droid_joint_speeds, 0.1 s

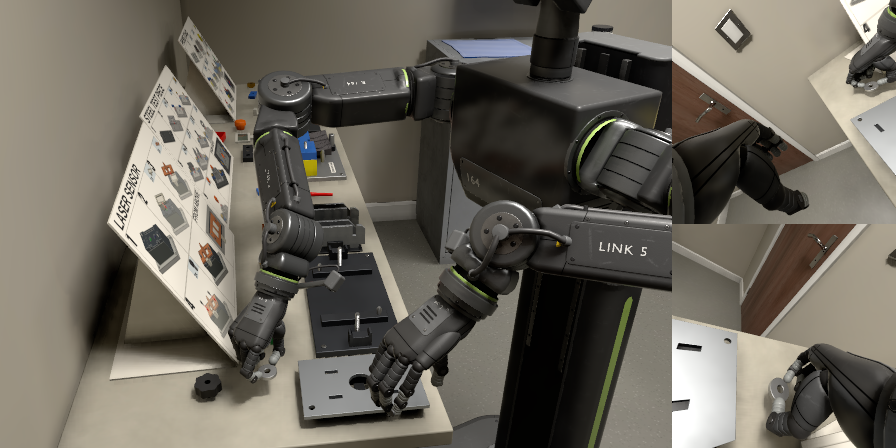R joints 92 20 -113 95 53 -45 66, 548 23 34, 0 0 -100, 87 50 0, 13, tips 14 21 91, 14 56 92, 5 37 56, -8 35 50, -18 34 45. L joints 120 74 -120 131 64 -62 60, 461 258 162, -1 0 -100, -100 8 1, 56, tips 13 -5 105, 17 -74 105, 3 -73 105, -10 -74 102, -23 -76 91. Torso joints 686. Base. Camera 777 691 644, -41 -79 -47, -89 46 0

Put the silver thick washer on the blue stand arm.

[0.15, 0.06, -0.01, 0.13, 0.11, -0.03, 0.00, 0.87, 0.000, 0.000, 0.000, 0.000, 0.000, 0.000, 0.000, 0.000, 0.000, 0.000, 0.000, 0.000, 0.000, 0.000, 0.000, -0.14, -0.36, 0.05, -0.23, -0.04, 0.08, 0.20, 0.31, 0.000, 0.000, 0.000, 0.000, 0.000, 0.000, 0.000, 0.000, 0.000, 0.000, 0.000, 0.000, 0.000, 0.000, 0.000, 0.011, 0.000, 0.000, 0.00]
